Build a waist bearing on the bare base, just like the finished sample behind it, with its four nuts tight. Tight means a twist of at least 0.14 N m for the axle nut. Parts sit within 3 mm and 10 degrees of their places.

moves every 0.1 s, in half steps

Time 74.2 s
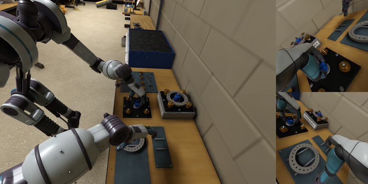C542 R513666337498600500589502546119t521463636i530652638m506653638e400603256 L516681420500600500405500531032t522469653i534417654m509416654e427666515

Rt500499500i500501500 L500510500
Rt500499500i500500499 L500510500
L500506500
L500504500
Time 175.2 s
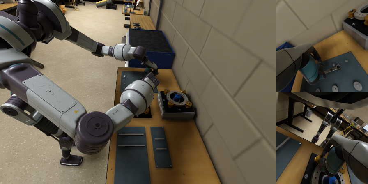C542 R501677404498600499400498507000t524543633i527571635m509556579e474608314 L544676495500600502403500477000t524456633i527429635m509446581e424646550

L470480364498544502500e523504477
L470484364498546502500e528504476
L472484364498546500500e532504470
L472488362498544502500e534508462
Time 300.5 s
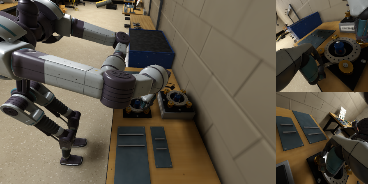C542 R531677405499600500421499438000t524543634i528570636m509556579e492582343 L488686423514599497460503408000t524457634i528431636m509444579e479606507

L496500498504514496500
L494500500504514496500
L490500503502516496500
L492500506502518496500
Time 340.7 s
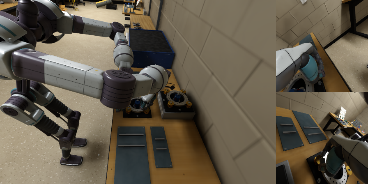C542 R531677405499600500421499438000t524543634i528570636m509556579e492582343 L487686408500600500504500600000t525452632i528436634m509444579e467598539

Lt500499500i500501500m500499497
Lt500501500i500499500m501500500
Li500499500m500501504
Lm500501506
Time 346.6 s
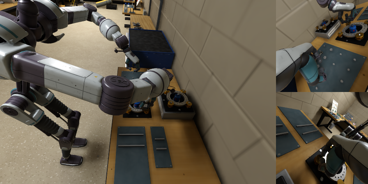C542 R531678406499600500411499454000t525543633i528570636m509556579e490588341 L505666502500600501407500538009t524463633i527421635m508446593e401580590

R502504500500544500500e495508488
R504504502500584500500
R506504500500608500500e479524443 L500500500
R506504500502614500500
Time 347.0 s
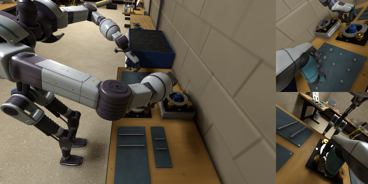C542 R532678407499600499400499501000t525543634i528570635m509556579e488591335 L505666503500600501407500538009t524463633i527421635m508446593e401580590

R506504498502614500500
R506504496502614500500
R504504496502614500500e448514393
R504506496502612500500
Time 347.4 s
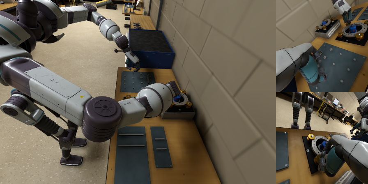C542 R533678406499600498432501573000t525543634i528569635m509556579e480595317 L504666503500600501407500538009t524463633i527421635m508446593e401580590

R504506494504606498500e444494400
R502506494504602498500
R500504496504590498500
R500504498504574498500e471460448
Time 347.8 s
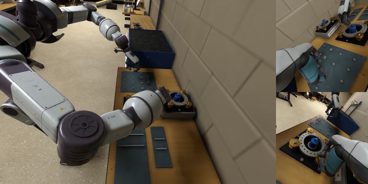C542 R534678405498600498496502600000t525543633i528569635m509556579e470592299 L504666502500600501407500538009t524463633i527421635m508446593e401580590

R498506498502566498500e492426469
R498506498500562498500e505406486
R498506498502556500500e504420494
R496506498502550500500e498458494
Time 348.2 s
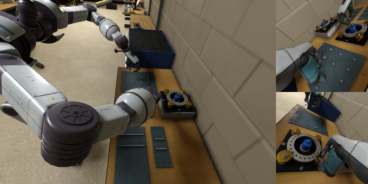C542 R534678405498600499539502592000t525542633i528569635m509556579e470576296 L504666503500600501407500538009t524463633i527421635m508446593e401580590

R496506498500548500500
R496506500500548500500
R496506500500550500500
R496506500500558498500
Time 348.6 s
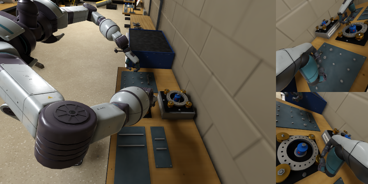C542 R534678404498600500568502573000t525542633i528569635m509556579e468576294 L504666502500600501407500538009t524463633i527421635m508446593e401580590

R496506500500564498500
R496504500500568498500
R496504502498580500500e509548521
R496506502498594500500
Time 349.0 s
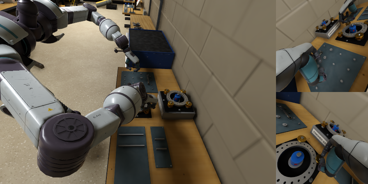C542 R534678403497600500595502532000t525542634i528569635m509556579e467586293 L504666502500600501407500538009t524463633i527421635m508446593e401580590

R496506502498604498500e536546562
R496506502496610498500
R496506504496612500500e552548595
R496506506496610500500
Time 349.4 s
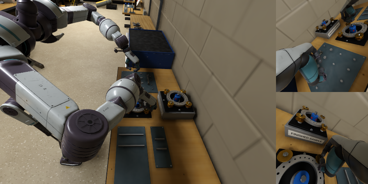C542 R532678403498600502591502458000t524542634i528569635m509556579e474596306 L504666502500600501407500538009t524463633i527421635m508446593e401580590

R498506506494578500500
R500504504494536500500
Re509498519
hold
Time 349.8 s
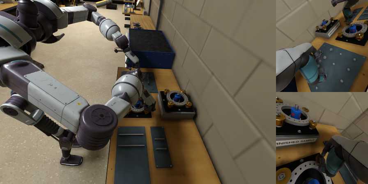C542 R532678403499600500571501430000t524543633i528570635m509556579e478601316 L504666503500600501407500538009t524463633i527421635m508446593e401580590

hold
R502504502500496502500t502508497i501493497
R502504502500492502500t501503499i501497499
R502504504500484500500t500499500i500501500
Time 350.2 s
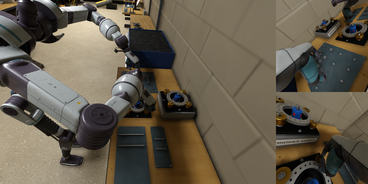C542 R532678403499600500573501431000t524543633i528570636m509556579e478600315 L504666502500600501407500538009t524463633i527421635m508446593e401580590

R502504504500474500500
R502504502500450500500t500498500e484476461
R502502500500424500500t500498500i500501500
R502498498502402500500t500497500i500502500e459458417
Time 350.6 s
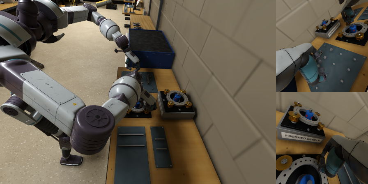C542 R533679404498600499591501459002t524541633i527571636m509556579e475596308 L505666503500600500407500538009t524463633i527421635m508446593e401580590

R502500498502390500500t500495500i499505500e453454415
R504498498504392500500t500496500
R504498500504400500500t500499500i499504500m500499503e465454444
R502500502504412502500t500502500m500499507
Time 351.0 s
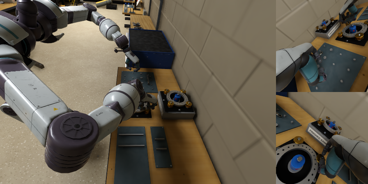C542 R533679404498600498595502532009t524537633i527576636m509555579e468587295 L504666502500600501407500538009t524463633i527421635m508446593e401580590

R504498502506422500500m500498509e493450482
R502498502506430502500m500499509
R502498500504436502500m500500507e517432513
R504498502504444500500
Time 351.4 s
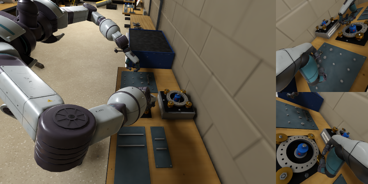C542 R533679404498600498567502574006t524539633i526577636m509553590e468575294 L504666502500600501407500538009t524463633i527421635m508446593e401580590

R506498500502452500500
R504500500502456502500m500501501
R502498502502458502500e502524504
R500500502502458502500m500500501
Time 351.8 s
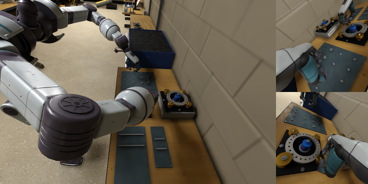C542 R534679405499600499539501592007t524539633i526577636m509554592e471572296 L504666503500600501407500538009t524463633i527421635m508446593e401580590

R500500502500452502500
R500500502500442500500
R500500504502434500500
R500502504500428502500
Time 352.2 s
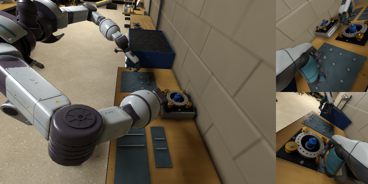C542 R534679405499600500501500600007t524539633i526577636m509554593e471584298 L504666502500600501407500538009t524463633i527421635m508446593e401580590

R500502504500414502500e538536564
R500502506498398502500
R498500506498388502500e558514606
R498500506498384502500
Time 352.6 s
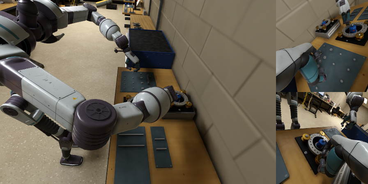C542 R533679406499600501438499578007t524539633i526577636m509554593e479590314 L505666502500600501407500538009t524463633i527421635m508446593e401580590

R498500504498382500500e553494615
R496502502496382500500
R496498500494384500500e538478602
R496500500494392500500
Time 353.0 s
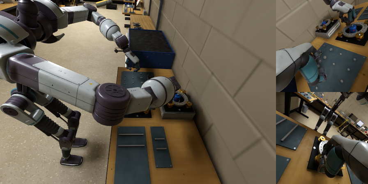C542 R532679406499600502400499507007t524539633i526577636m509554593e488589334 L505666503500600501407500538009t524463633i527421635m508446593e401580590

R498500500494428500500
hold
hold
hold
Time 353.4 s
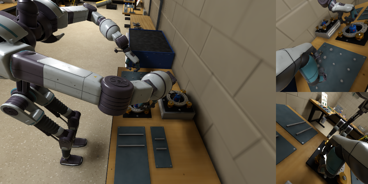C542 R532679406498600500403498475007t524539633i526577636m509554593e490587340 L504666503500600501407500538009t524463633i527421635m508446593e401580590

hold
hold
Rt500503500i500496500
Rt501505500i501495500
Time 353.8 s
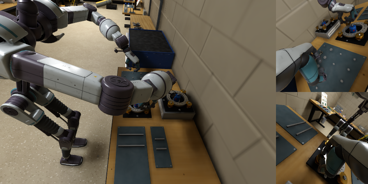C542 R532679406499600500403498476006t524539633i526577636m509554593e490587341 L504666503500600501407500538009t524463633i527421635m508446593e401580590

R500500500i501495500
Rt500504500i501494500
Rt500498500i500499499
Rt500501499i500497498m500500499
Rt501505497i501494496m500499496
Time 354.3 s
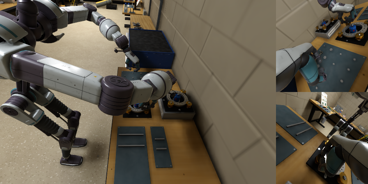C542 R532679406499600500403499476000t524542633i527572635m509554593e490587341 L504666502500600501407500538009t524463633i527421635m508446593e401580590

Rt501507496i501492496
R502500500500524500500t501506497m500500496e499498488
R502498500500568498500t501507497i502491496m500500496
R502498500500604498500m500500496e478514429
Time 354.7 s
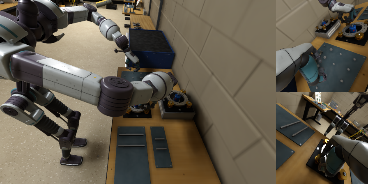C542 R532679406499600499400499496000t525544632i527571635m509554588e489588337 L504666503500600501407500538009t524463633i527421635m508446593e401580590

R504500500500616500500m500500496
R504500498502618500500t500507497i501492496m500500496e460510399
R504500498502618500500
R504500498502616500500m500500496e447494389
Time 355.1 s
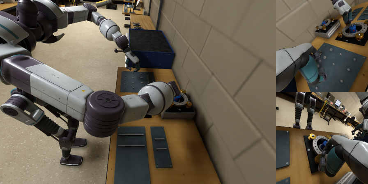C542 R533679406499600497429501571000t524543633i527571635m509554583e482590318 L504666502500600501407500538009t524463633i527421635m508446593e401580590

R504502496504612498500
R502502496504604498500e447476409
R502500498504588498500m500501498
R500502498504574498500e473462452
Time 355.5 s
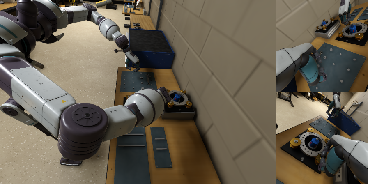C542 R534679405498600498494502600000t524543633i527570635m509554580e473585301 L504666502500600501407500538009t524463633i527421635m508446593e401580590

R500502498502568498500
R500502498502560498500e495436484
R500502500502550498500
R500502500500544500500
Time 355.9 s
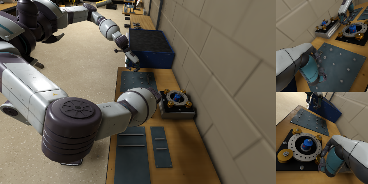C542 R534679405499600499536501593000t524543633i527570635m509555579e471573297 L504666502500600501407500538009t524463633i527421635m508446593e401580590

R498502500500542500500e500472500
R498502500500542500500e491502487
R498502500500544498500
R498502500500550498500
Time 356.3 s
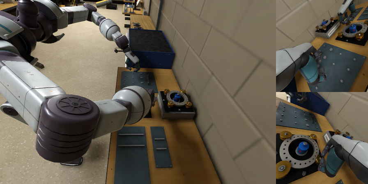C542 R534679404498600500563502578000t524543633i527570635m509555579e470572295 L504666502500600501407500538009t524463633i527421635m508446593e401580590

R498502500500556498500
R498502500500558500500e490550493
R498502500498564500500
R498502500498578498500e509548521
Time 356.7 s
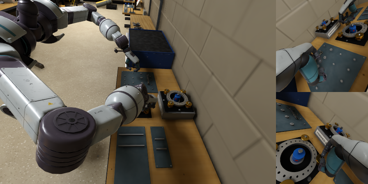C542 R534679404497600500589502546000t524543633i527570635m509555579e468581293 L504666502500600501407500538009t524463633i527421635m508446593e401580590

R498502500498592498500
R496502500498604498500e535548558
R496502500496612500500e547546581
R496502502496618500500e552548597
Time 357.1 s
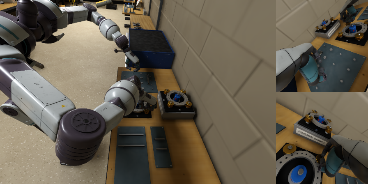C542 R533679403498600502597502477000t524542633i527570635m509555579e473591303 L504666502500600501407500538009t524463633i527421635m508446593e401580590

R496504502496614500500
R498502502494576500500
R500502502494532502500
Re509496517
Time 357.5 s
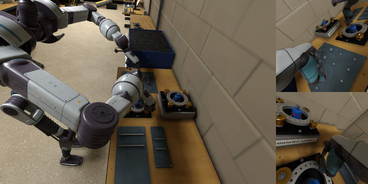C542 R532679403499600501571501430000t523543633i527570635m509555579e479599316 L505666503500600501407500538009t524463633i527421635m508446593e401580590

hold
R502502500498500500500
hold
Rt502507497i501495497m500501500
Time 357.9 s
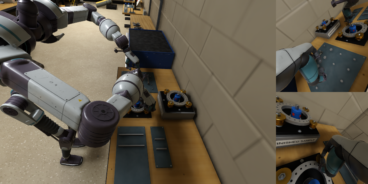C542 R532679403499600500571501429000t523543633i527570635m509555579e479598316 L504666503500600501407500538009t524463633i527421635m508446593e401580590

R502502500500496500500t501503499i501498499
R502502502500492500500t500499500i500501500m500499500
R502502502500486502500m500499500
R500502500498476502500t500498500
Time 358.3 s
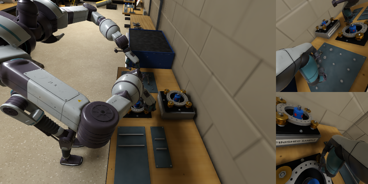C542 R532679404499600500575501433000t523542633i527571635m509555579e479597315 L504666502500600501407500538009t524463633i527421635m508446593e401580590

R500500500500452500500t500498500i500501500e484476461
R502498500500426500500t500497500i499503500
R502498498502404500500t500497500i499504500e461458420
R502500498502392500500t500499500i499505500m500500502
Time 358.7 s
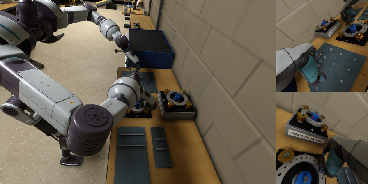C542 R532679404498600499597501475005t523539633i527573635m509555579e474591305 L504666503500600501407500538009t524463633i527421635m508446593e401580590

R504498498504392500500t501500500m500500507e454454423
R504498500504398500500m500500510
R504498500504410502500m500499509e478450463
R502500500504424502500m500500507
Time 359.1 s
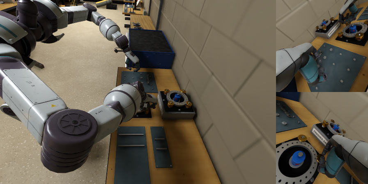C542 R533679404498600498589502545006t524539633i526577635m509554588e468582294 L504666502500600501407500538009t524463633i527421635m508446593e401580590

R504498502504432502500e502446496
R502500502504436502500m500501503e515430513
R504498500504444500500e524424528
R504498500502454500500
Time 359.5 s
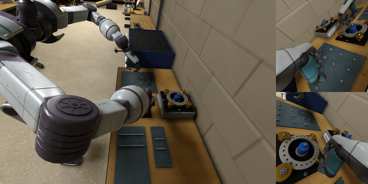C542 R533679404499600499561502579006t524539633i526577635m509554592e471569296 L504666502500600501407500538009t524463633i527421635m508446593e401580590

R504498500502458502500e509488513
R504498502502460502500e498532498
R502500500502460502500
R500500500500458502500
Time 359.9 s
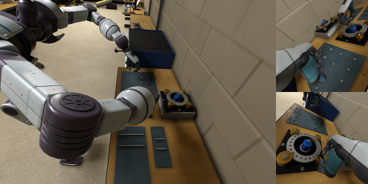C542 R534679404499600499535501593006t524539633i526577635m509554593e471572297 L504666503500600501407500538009t524463633i527421635m508446593e401580590

R500500502500448502500
R500500506500438500500
R500502506502432500500e516550531
R500502504500422502500
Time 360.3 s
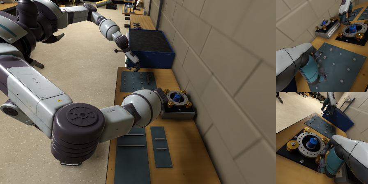C542 R534679405500600500495500600006t524539633i526577635m509555593e472583300 L504666503500600501407500538009t524463633i527421635m508446593e401580590

R500502502500406502500e544532575
R500502506498392502500
R500500506498386502500e557510612
R498500506496384502500
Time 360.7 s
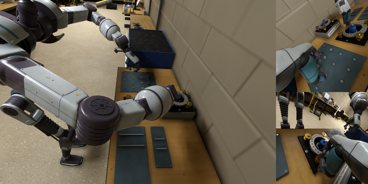C542 R533679406499600501430499571006t524539633i526577635m509555593e481589317 L505666502500600501407500538009t524463633i527421635m508446593e401580590

R496498502496382500500e549492613
R494500502496382500500e542486607
R496500500494384500500
R498500500494408500500e524480572
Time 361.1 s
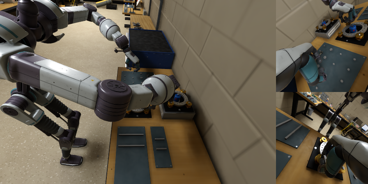C542 R532679406499600502400499497006t524539633i526577635m509555593e489587336 L505666503500600501407500538009t524463633i527421635m508446593e401580590

R498500500494452500500
hold
R502500496
hold
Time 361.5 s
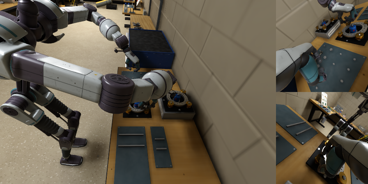C542 R532679406499600500403499476006t524539633i526577635m509555593e491585341 L504666502500600501407500538009t524463633i527421635m508446593e401580590

Rt500503500i500496500
Rt500505500i501495500
Ri501495500
Rt500503500i501495500
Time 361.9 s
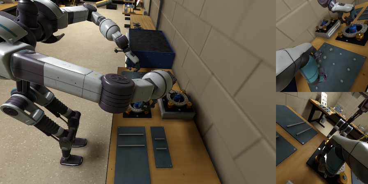C542 R532679406499600500403499476000t524543633i527573636m509555593e491585341 L504666503500600501407500538009t524463633i527421635m508446593e401580590

Rt500503501i500500499
Rt500503500i500501499
Rt500499500i500498499
Rt501501498i501495498m500500499
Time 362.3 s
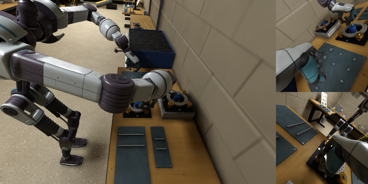C542 R532679406499600499403499476000t524545633i527573635m509555593e491585341 L504666503500600501407500538009t524463633i527421635m508446593e401580590

R500502500500524500500i501494499m500500496
R500502500500568498500e488514459
R502502500500602498500t500503499i500495498m500500496
R506502500502616500500t500505498i500495498m500500496e467514410
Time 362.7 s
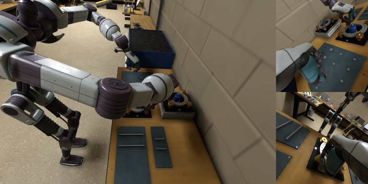C542 R532679406500600498401500516000t524543633i527571635m509555589e488587333 L505666503500600500407500538009t524463633i527421635m508446593e401580590

R506502498502618500500t501506498m500500496
R506502498502620500500i501494498m500500496e453502389
R506504498504618498500t500507497i501493497m500500496
R504504496504612498500t500508497m500500496e446486397
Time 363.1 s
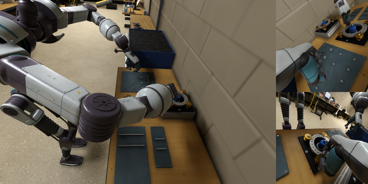C542 R533679406499600497445502584000t525543633i527570635m509555584e480587313 L504666502500600501407500538009t524463633i527421635m508446593e401580590

R504504496504602498500
R502504496504588498500t501509496i502492496m500501497e462468434
R502504498504574498500
R502504498502568498500
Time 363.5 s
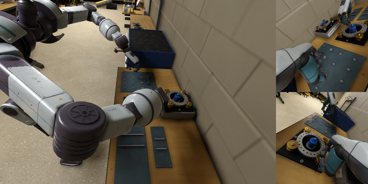C542 R534679405499600498506502600000t525543633i528570635m509556580e472581299 L504666502500600501407500538009t524463633i527421635m508446593e401580590

R500504498502560498500e493444486
R500504500502550498500
R500504500502544500500
R498504500500542500500e502466502
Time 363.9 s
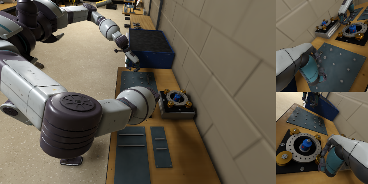C542 R534679405498600499543501590000t525543633i528570635m509556580e472570298 L504666502500600501407500538009t524463633i527421635m508446593e401580590

R498504500500540500500
R498504500500542500500
R498504500500548500500
R498504500500554498500
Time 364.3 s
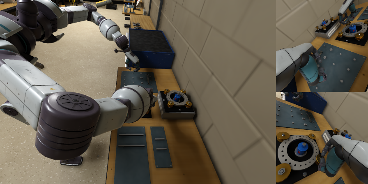C542 R534679404498600499568502573000t524543633i528570635m509556580e470570296 L504666502500600501407500538009t524463633i527421635m508446593e401580590

R498504500500558498500e489558489
R500504500498562498500
R498504500498578498500e507552514
R498504500498594498500
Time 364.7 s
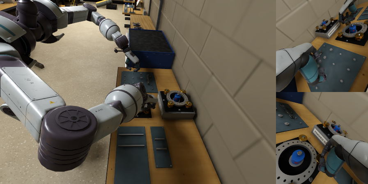C542 R534679403498600500593502535000t524543633i528570635m509556580e469581295 L504666502500600501407500538009t524463633i527421635m508446593e401580590

R498504500498606498500e533550556
R498504500498614498500e545546579
R498504502496618498500
R498504502496614500500e548552599
